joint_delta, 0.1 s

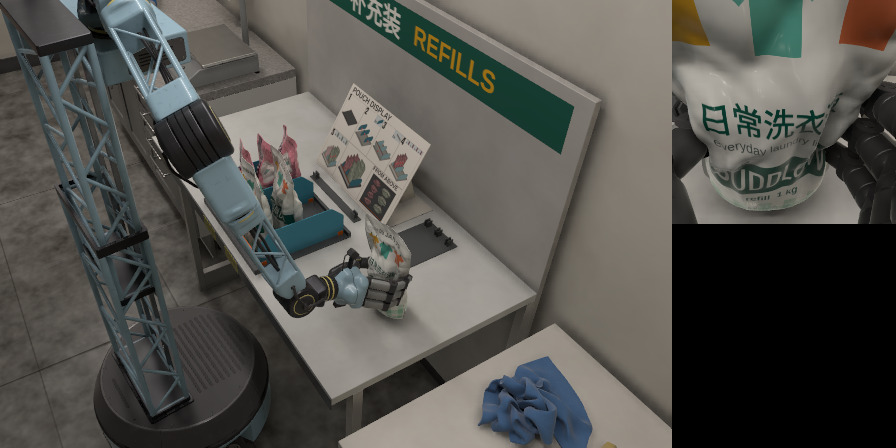R joints 98 102 21 76 -100 -54 93, 417 -591 137, 96 -8 -28, -8 -100 3, 80, tips 0 -57 176, 30 52 178, 0 46 178, -30 42 179. Torso joints 989. Camera -361 -1431 1301, 44 61 -66, 81 -59 0

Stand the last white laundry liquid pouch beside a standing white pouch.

R498539499451488447515482t500515500i500494499m500492499r500489498
